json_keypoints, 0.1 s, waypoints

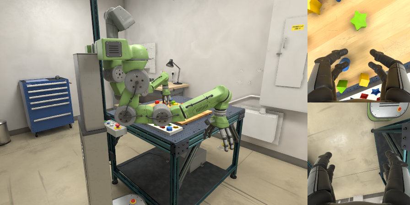R 451 -364 89, 0 0 -100, 0 100 0, 126, tips 18 -74 147, 18 74 147, -18 74 147, -18 -74 147. L 610 386 93, 9 -4 -100, -25 -97 2, 52, tips 18 34 146, 18 -34 146, -18 -34 147, -18 34 147. Base. Camera -224 -949 523, 45 86 -25, 89 -46 -1
{"right": {"points": [451.3, -364.5, 209.1, 451.2, -437.5, 89.1, 451.2, -291.4, 89.1], "thumb": [18.4, -73.8, 146.7], "index": [18.4, 73.7, 146.7], "middle": [-18.4, 73.7, 146.7], "ring": [-18.4, -73.7, 146.7]}, "left": {"points": [599.0, 390.6, 212.7, 600.7, 351.0, 93.9, 618.8, 420.8, 92.7], "thumb": [18.4, 34.1, 146.2], "index": [18.4, -34.0, 146.3], "middle": [-18.4, -33.8, 146.6], "ring": [-18.4, 33.8, 146.5]}, "base": [0.0, 0.0, 0.000]}

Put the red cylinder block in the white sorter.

{"right": {"points": [451.0, -364.7, 209.1, 450.9, -437.7, 89.1, 451.0, -291.6, 89.2]}, "left": {"points": [617.5, 455.1, 212.3, 640.2, 417.4, 95.0, 645.3, 489.5, 95.1], "thumb": [18.4, 34.3, 146.3], "index": [18.4, -34.3, 146.3], "middle": [-18.4, -33.3, 146.6], "ring": [-18.4, 33.3, 146.6]}, "base": [0.3, -0.6, 0.000]}
